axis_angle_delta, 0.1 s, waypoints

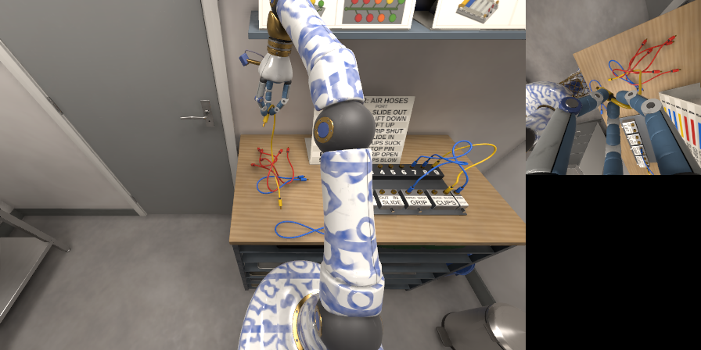R 566 133 381, -11 13 -98, 63 -76 -17, 9, tips 0 -16 149, 10 7 149, -7 4 147. Base. Head 0 50. Camera 17 151 733, 64 0 -77, 0 -100 0

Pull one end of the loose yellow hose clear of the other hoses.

position: 0.0 0.0 0.0; rotation: -0.18 -0.85 0.50 0.4; gripper: 0.0; thumb: 0.0 0.4 -0.1; index: -0.5 -0.3 -0.2; middle: 0.4 -0.4 -0.3
base: 0.0 0.0 0.0
head: -0.2 -0.1
